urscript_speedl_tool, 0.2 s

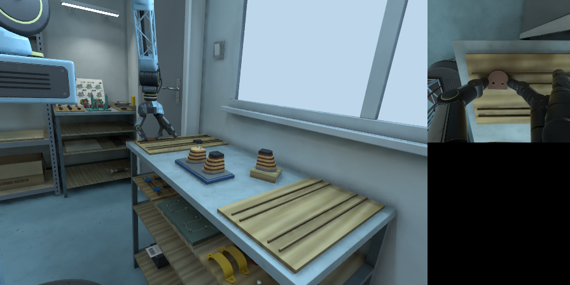R -288 271 1065, 1 100 1, 83 -2 55, 38, tips 0 -33 176, 30 113 167, 0 28 178, -30 113 166. Base. Camera 307, 2 25 97, 100 -7 0

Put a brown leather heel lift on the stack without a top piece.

speedl(in_tool([-0.026, 0.003, -0.070, 0.00, 0.00, -0.13]), a=5)
rq_move(216)
set_thumb([0.000, 0.000, 0.000])
set_index([0.000, -0.023, 0.012])
set_middle([0.000, 0.000, 0.000])
set_ring([0.000, -0.024, 0.014])
set_base([0.000, 0.000, 0.00])
